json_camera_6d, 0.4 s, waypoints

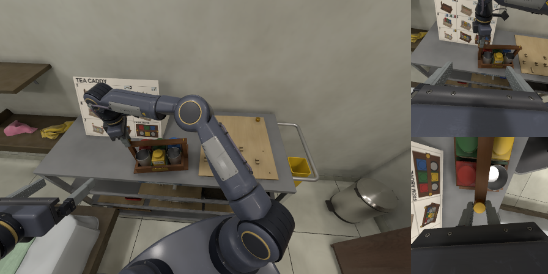R -325 17 683, 0 63 77, 24 75 -62, 24. L -333 112 386, 0 -32 95, 100 0 0, 110. Base. Camera 691, 0 -63 -77
{"right": {"position": [-0.325, 0.017, 0.683], "rotation": [0.970, -0.191, 0.152, 0.245, 0.749, -0.615], "gripper": 0.024}, "left": {"position": [-0.333, 0.112, 0.386], "rotation": [-0.001, -0.948, -0.319, 1.000, -0.002, 0.003], "gripper": 0.110}, "base": [0.000, 0.000, 0.000]}

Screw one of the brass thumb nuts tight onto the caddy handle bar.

{"right": {"position": [-0.325, 0.016, 0.683], "rotation": [0.970, -0.191, 0.152, 0.244, 0.749, -0.616], "gripper": 0.039}, "left": {"position": [-0.333, 0.112, 0.386], "rotation": [0.000, -0.948, -0.319, 1.000, -0.001, 0.004], "gripper": 0.110}, "base": [0.000, 0.000, 0.000]}
